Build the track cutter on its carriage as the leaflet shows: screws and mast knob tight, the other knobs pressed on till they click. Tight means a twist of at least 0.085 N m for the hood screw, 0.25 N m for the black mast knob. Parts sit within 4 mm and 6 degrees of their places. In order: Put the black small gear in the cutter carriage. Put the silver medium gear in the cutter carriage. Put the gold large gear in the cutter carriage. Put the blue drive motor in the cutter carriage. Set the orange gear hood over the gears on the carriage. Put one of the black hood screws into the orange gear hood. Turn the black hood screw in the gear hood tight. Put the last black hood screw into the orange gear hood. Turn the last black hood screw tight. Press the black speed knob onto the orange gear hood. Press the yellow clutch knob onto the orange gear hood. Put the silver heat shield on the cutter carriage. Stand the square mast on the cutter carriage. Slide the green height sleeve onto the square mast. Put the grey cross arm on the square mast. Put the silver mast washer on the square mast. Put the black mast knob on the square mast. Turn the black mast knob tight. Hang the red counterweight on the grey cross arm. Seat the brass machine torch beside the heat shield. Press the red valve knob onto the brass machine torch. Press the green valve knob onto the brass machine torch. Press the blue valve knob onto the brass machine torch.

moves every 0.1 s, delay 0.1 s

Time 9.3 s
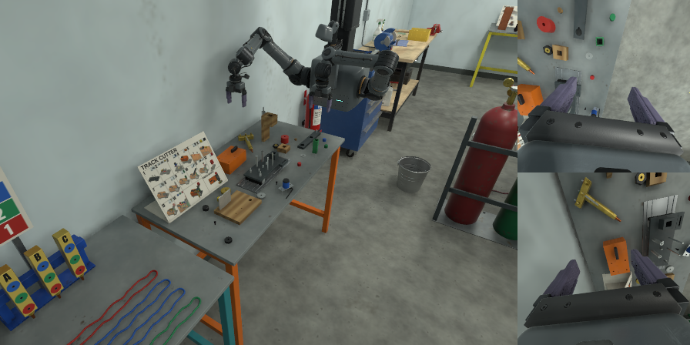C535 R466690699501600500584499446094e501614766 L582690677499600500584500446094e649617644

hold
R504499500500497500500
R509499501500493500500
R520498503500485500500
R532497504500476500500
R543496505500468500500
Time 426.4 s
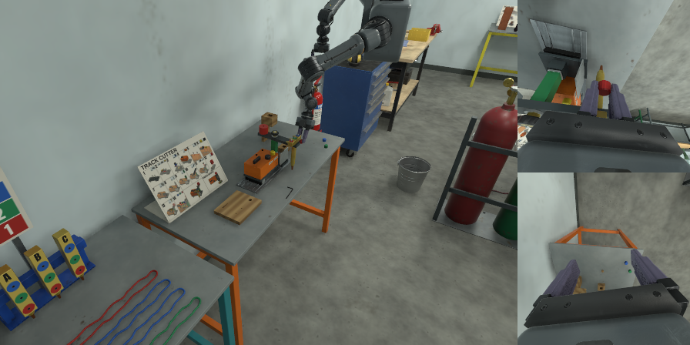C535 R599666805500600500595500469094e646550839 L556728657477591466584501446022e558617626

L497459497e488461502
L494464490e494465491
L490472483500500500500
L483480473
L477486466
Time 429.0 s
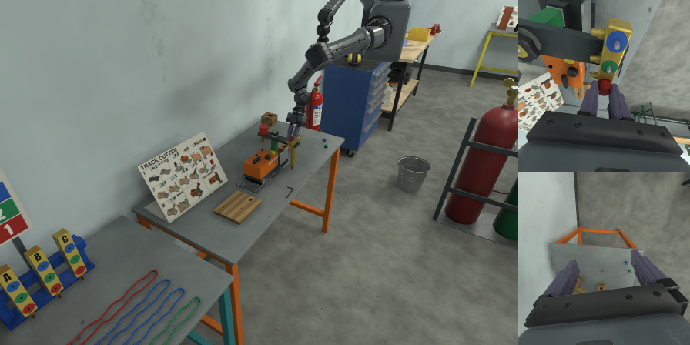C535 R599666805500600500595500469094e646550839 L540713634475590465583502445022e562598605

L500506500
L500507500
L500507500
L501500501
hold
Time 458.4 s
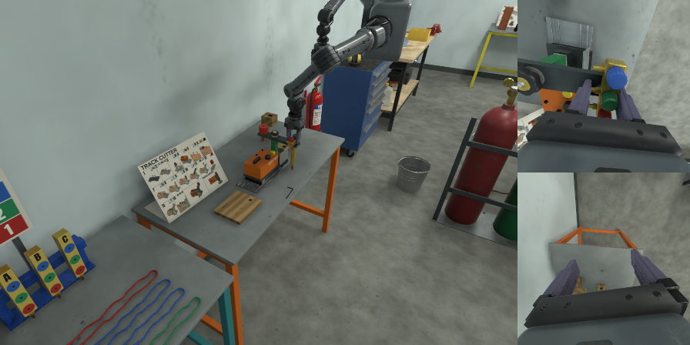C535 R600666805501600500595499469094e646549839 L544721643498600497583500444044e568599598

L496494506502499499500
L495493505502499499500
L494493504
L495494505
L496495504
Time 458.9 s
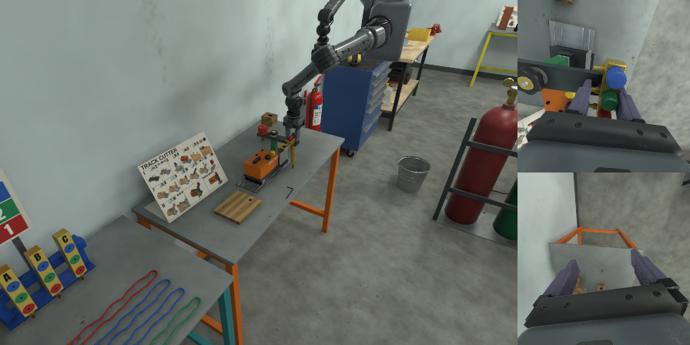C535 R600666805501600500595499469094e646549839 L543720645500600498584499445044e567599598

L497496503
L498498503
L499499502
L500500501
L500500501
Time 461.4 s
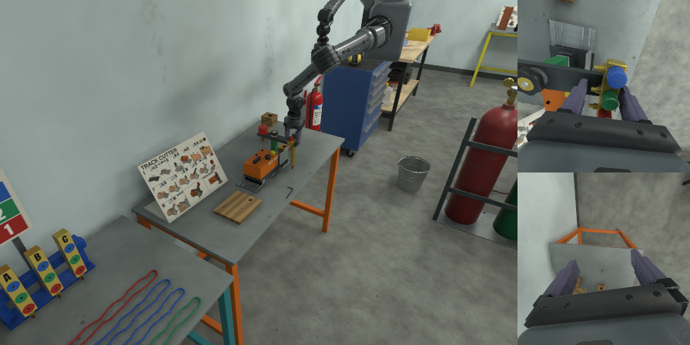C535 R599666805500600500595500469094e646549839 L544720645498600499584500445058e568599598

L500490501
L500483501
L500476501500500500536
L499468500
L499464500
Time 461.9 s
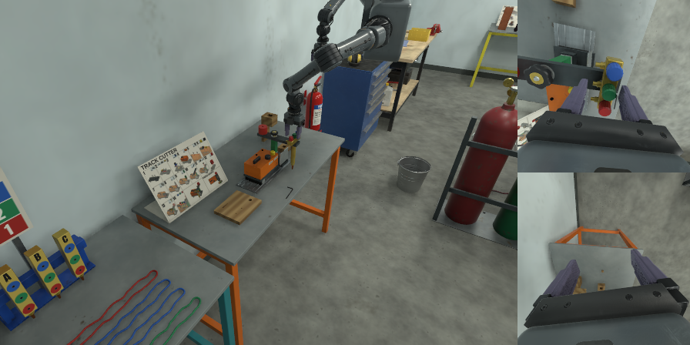C535 R599666805500600500595500469094e646549839 L544711645499600499584501445058e571594593

L500463500
L500464500
L500468499500500499500
L500474500
L500483500
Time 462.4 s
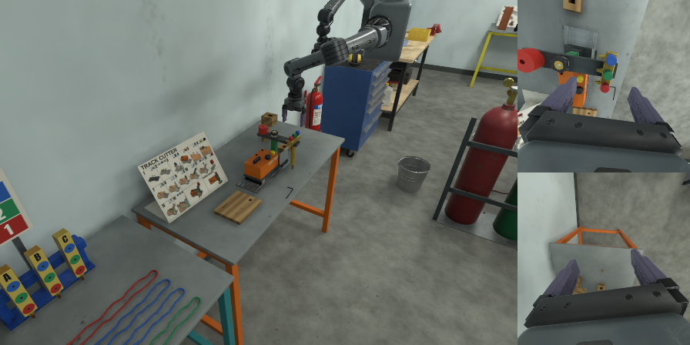C535 R599666805500600500595500469094e646549839 L543693645499600500584501445094e575589589

L500489501
hold
L500499500
hold
hold
L500504500500500500466
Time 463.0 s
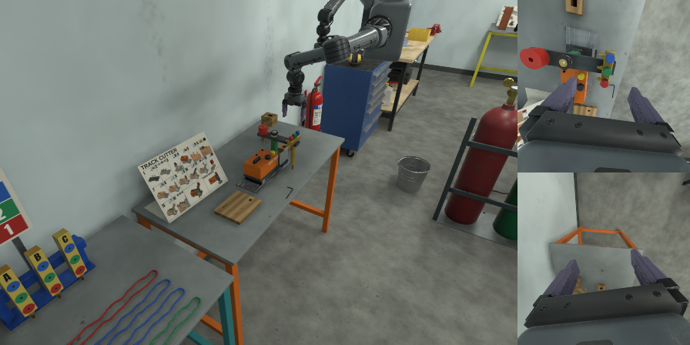C535 R599666805500600500595500469094e646549839 L543688645500600500584500445094e576587588

L500510500
L501519500e496502503
L501526500
L501530500
L501533499
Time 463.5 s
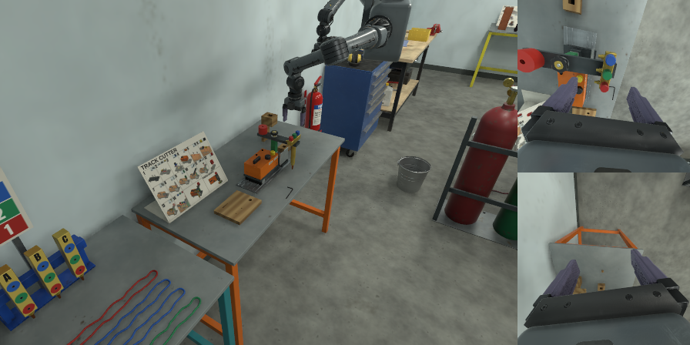C535 R599666805501600500595499469094e646549839 L544697645500600500584500445076e573590591

L501532499
L501529500
L500526499
L500523499
L501520499
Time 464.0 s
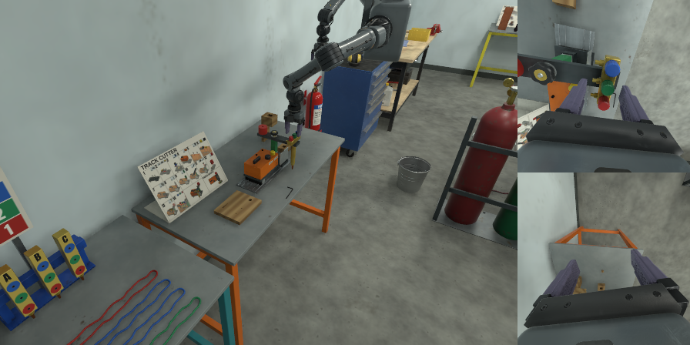C535 R599666805501600500595500469094e646549839 L544714644500600499584500445060e570597595

L501517500
L500511501
L499506500
L499503500
hold
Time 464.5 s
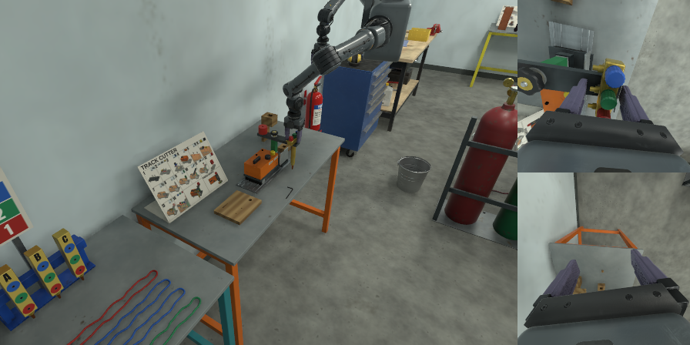C535 R599666805501600500595500469094e646549839 L544720644500600500584500445060e569600597

hold
L500500500500500500460
L500500500500500500460
L500500500500500500460
hold
L500500500500500500460
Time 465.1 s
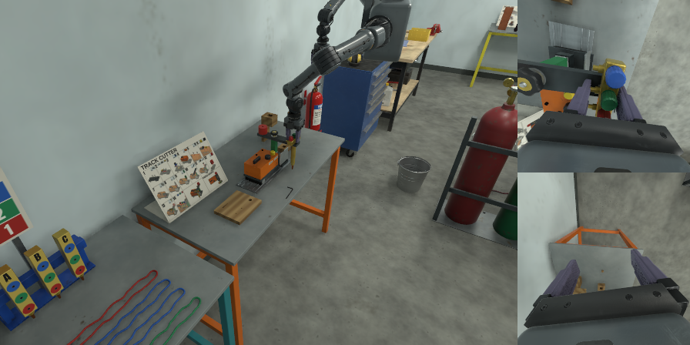C535 R599666805500600500595500469094e646549839 L544721645500600500584500445044e569600597

L500500500500500500490
L500500500500500500490
L500500500500500500490
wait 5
L500499500
hold
L499499499
hold
L499499498
hold
hold
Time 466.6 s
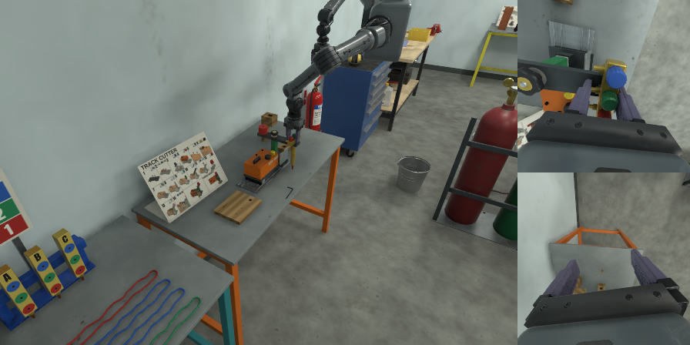C535 R599666805501600500595500469094e646549839 L544721644499600500584500445044e569600597

L499498499
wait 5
L499497500
hold
L500498499
hold
hold
L500498499500500500514
hold
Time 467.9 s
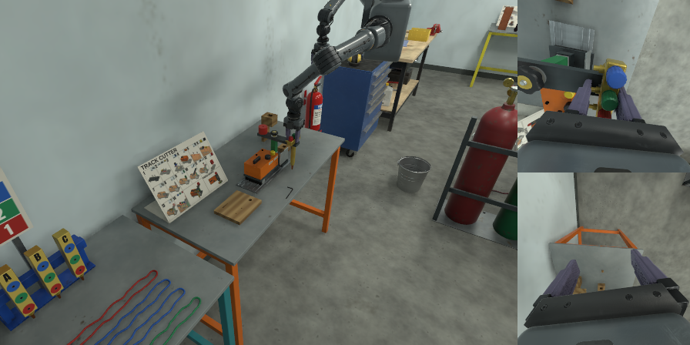C535 R599666805501600500595500469094e646549839 L544720644499600500584501445044e569599596

hold
hold
hold
L500500501
L500498500
L500494500
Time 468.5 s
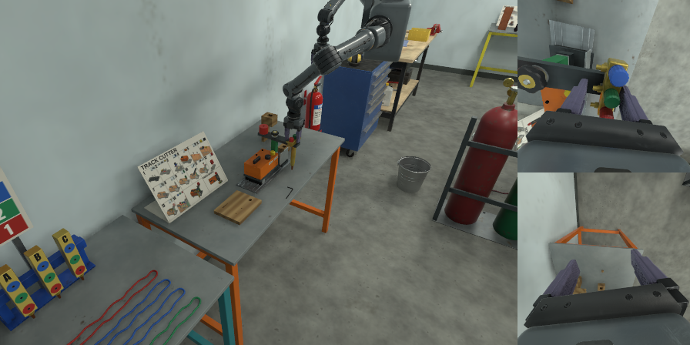C535 R599666805500600500595500469094e646549839 L543720644499600500584500445058e569599596

L500488500
L500480500
L500472499500500500536e505485492
L500466500
L500464500
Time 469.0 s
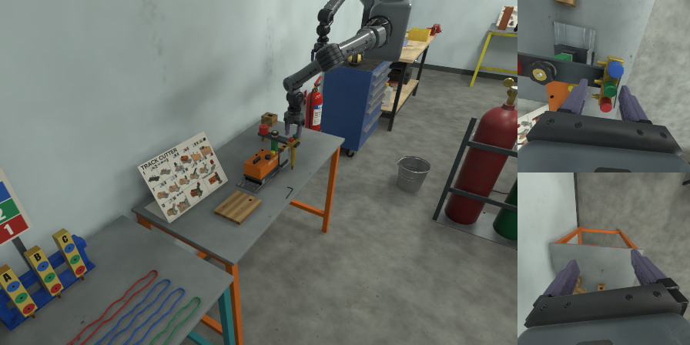C535 R599666805500600500595499469094e646549839 L544711644499600500584501445058e571595593

L501463500
L500465500
L500469500
L500477500
L500486500
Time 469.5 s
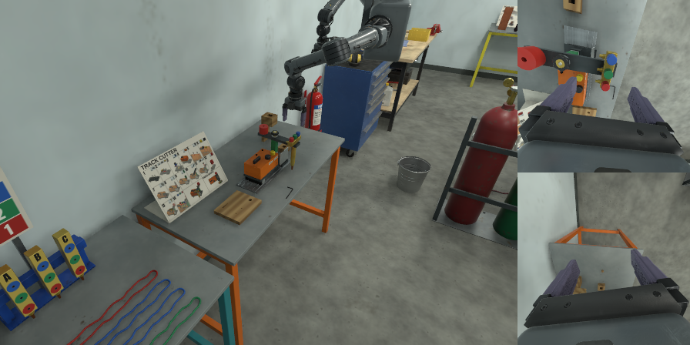C535 R599666805500600500595500469094e646549839 L544692644499600500584501445094e576588587

L500493500
L500497500
hold
hold
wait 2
L500501501
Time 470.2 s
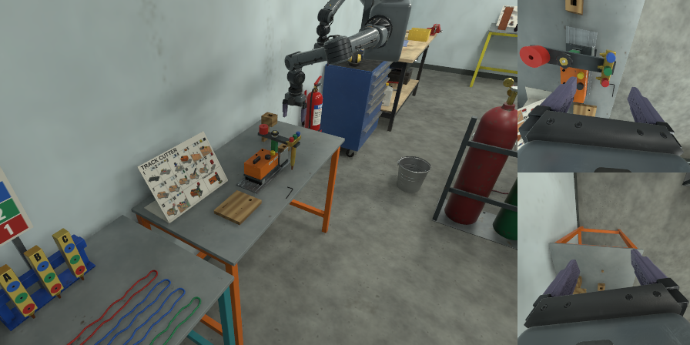C535 R599666805500600500595500469094e646549839 L544687644499600500584501445094e577587587

L500502501
hold
hold
hold
L500502500
L500506500500500500466
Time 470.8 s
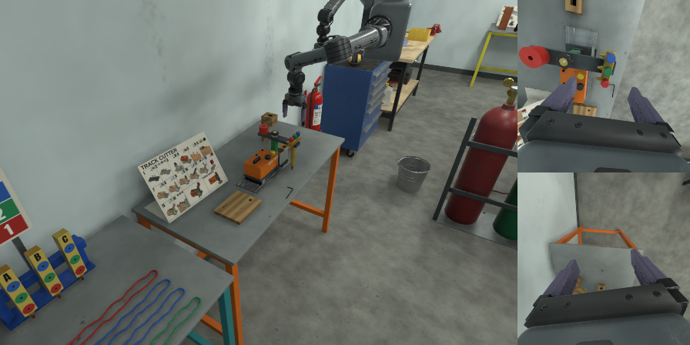C535 R599666805500600500595500469094e646549839 L544688644499600500584501445094e576587587

L500513499
L500519499501500500500
L502523499
L502525499501500501500
L501524499
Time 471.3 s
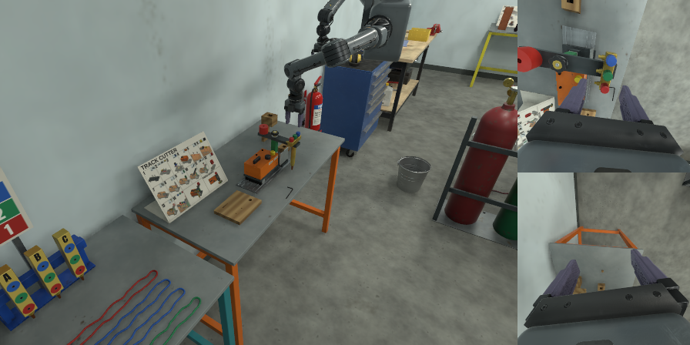C535 R599666805501600500595500469094e646549839 L544697644499600501584501445060e575590588

L501521499e495504505
L499517499
L499514500
L500510499
L500506500
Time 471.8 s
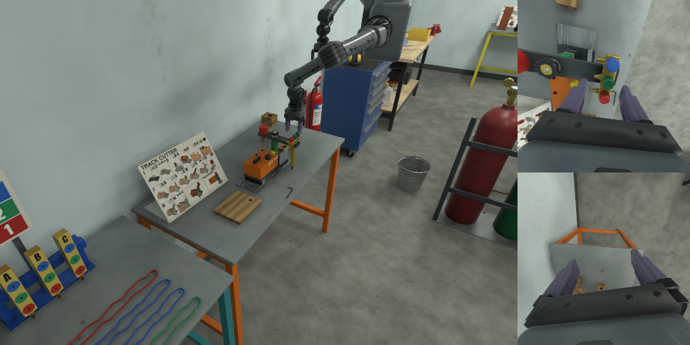C535 R599666805501600500595499469094e646549839 L544708643499600501584502445060e573593591

hold
hold
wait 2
L500503501
L500508501
L500514501
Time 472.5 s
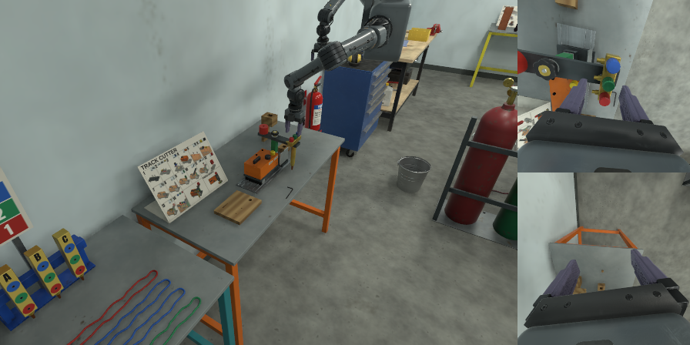C535 R599666805500600500595500469094e646549839 L544709643499600501584502445060e573594591

L500519501
L501521501
L500519501500500501500
L500514501
L501509500
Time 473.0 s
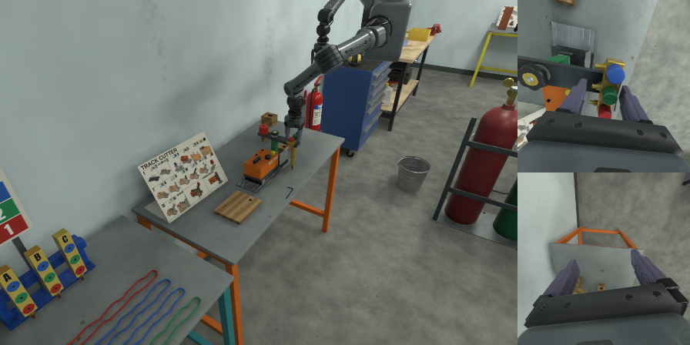C535 R599666805501600500595500469094e646549839 L544719644498600501584502445060e570598595

hold
hold
L500500500500500500460
L500500500500500500460
L500500500500500500460
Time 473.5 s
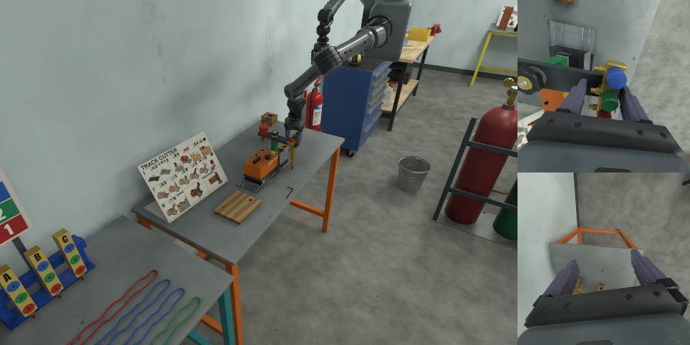C535 R599666805500600500595500469094e646549839 L544721644498600501584502445056e570599596

L500500500500500500460
L500500501500500500460
L500500500500500500490
L500500500500500500490
L500500500500500500490
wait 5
L499499501
L498498502
L496496503
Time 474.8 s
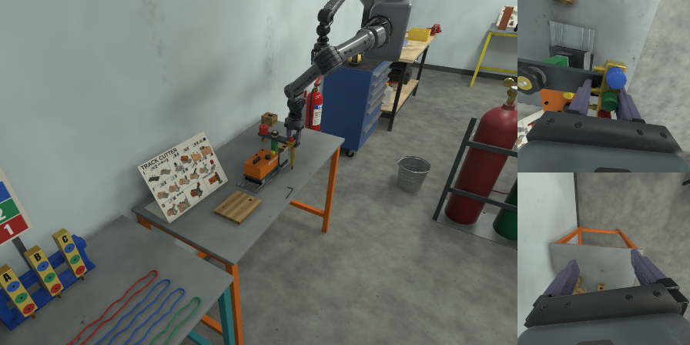C535 R599666805501600500595500469094e646549839 L544721644498600501584502445044e570599596

L494494504500500499500
L494493504
L494493504500499500500
L493493503
L494495503500500501500
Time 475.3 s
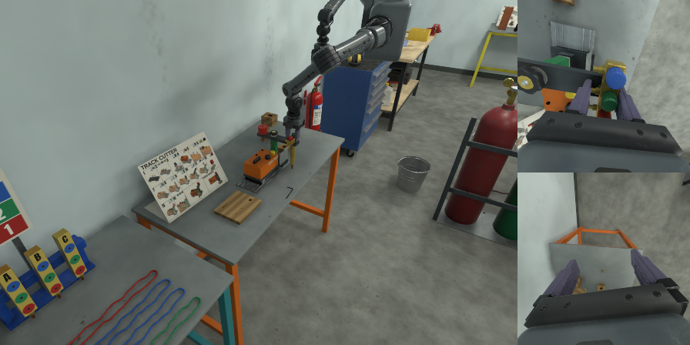C535 R600666805501600500595499469094e646549839 L543719645500600500584500446044e568599597

L495496502
L496498501
L497499501
L498500500
L499500500
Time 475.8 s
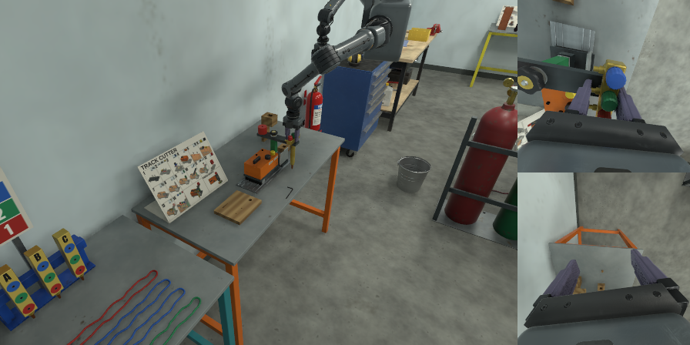C535 R600666805501600500595499469094e646549839 L543720645501600499584499445044e568599598

L499500500
L499500500
hold
hold
L499500500500500500514
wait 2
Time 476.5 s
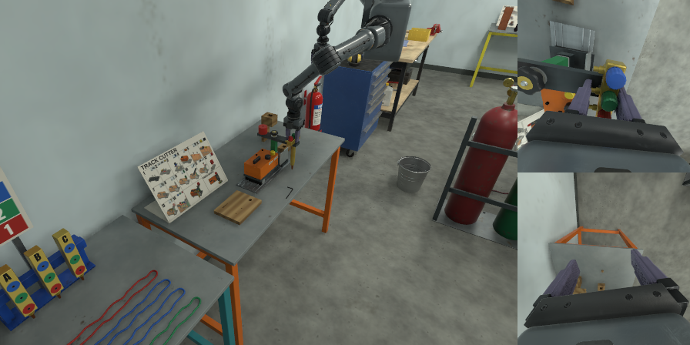C535 R599666805501600500595499469094e646549839 L543720645500600500584500445044e568599597

hold
hold
hold
L500498500
L500494500
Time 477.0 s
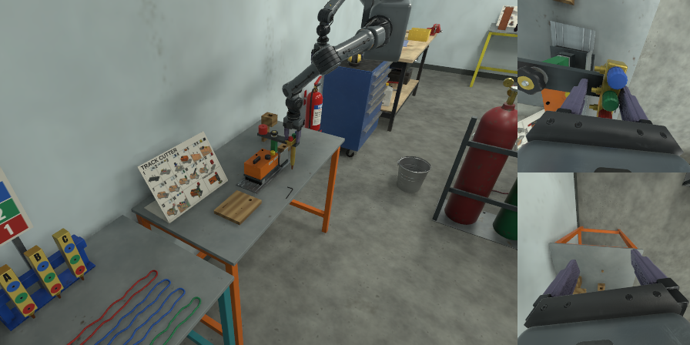C535 R599666805501600500595500469094e646549839 L543720645500600500584500445058e568599597

L500487500
L501480499
L501472499500500500536
L500466500
L499463501e507483490
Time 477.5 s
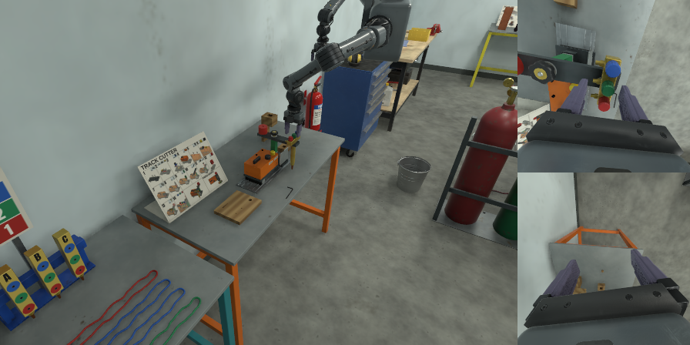C535 R599666805500600500595500469094e646549839 L543709644499600500584501445058e571595593

L500462500e507483491
L500465499
L500470500
L500477500
L500485500
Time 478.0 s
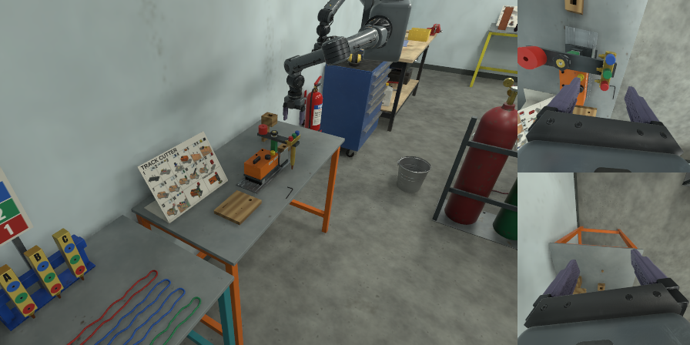C535 R599666805500600500595500469094e646549839 L543691644499600500584501445089e575588588

L500492500
hold
hold
hold
hold
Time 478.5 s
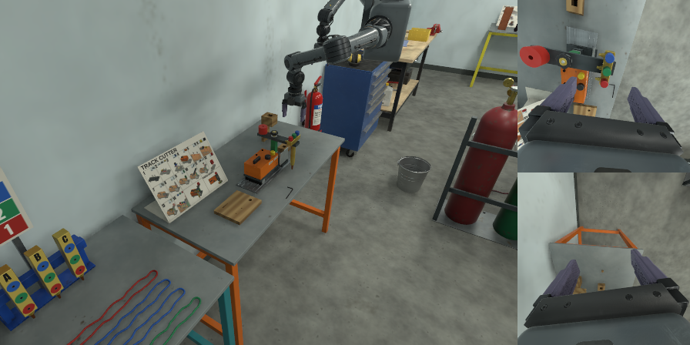C535 R599666805500600500595500469094e646549839 L543688644499600500584501445094e576587587

hold
hold
hold
hold
hold
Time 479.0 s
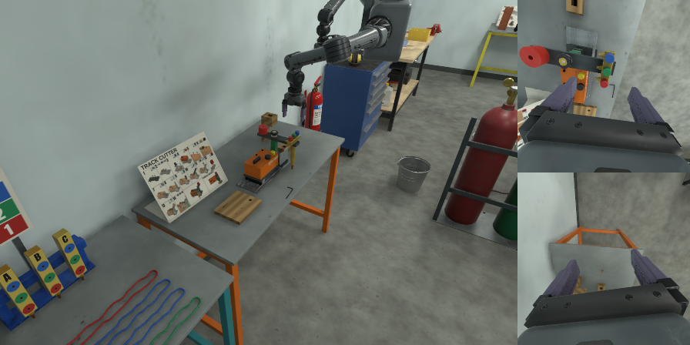C535 R599666805500600500595500469094e646549839 L543688644500600500584500445094e576587587

done
